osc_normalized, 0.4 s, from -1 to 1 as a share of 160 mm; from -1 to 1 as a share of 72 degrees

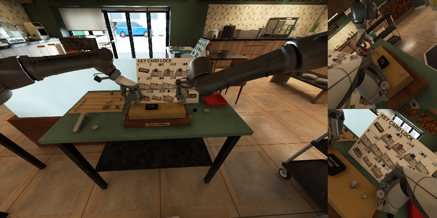R 657 -134 98, -1 1 -100, 98 17 -1, 33, tips 15 26 134, 26 75 135, 7 75 135, -11 43 71. L 660 140 100, 1 0 -100, 7 100 0, 33, tips 15 -26 134, 25 -75 135, 7 -76 136, -11 -44 71. Base. Camera 142 -6 443, 79 -4 -62, -6 -100 0

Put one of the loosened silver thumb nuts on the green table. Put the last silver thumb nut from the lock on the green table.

[0.005, 0.002, -0.001, -0.004, -0.002, -0.524, 0.37, 0.000, 0.000, 0.000, 0.000, 0.000, 0.000, 0.000, 0.000, 0.000, 0.000, 0.000, 0.000, -0.007, 0.008, -0.003, 0.001, -0.001, -0.529, 0.37, 0.000, 0.000, 0.000, 0.000, 0.000, 0.000, 0.000, 0.000, 0.000, 0.000, 0.000, 0.000, 0.000, 0.000, 0.000]
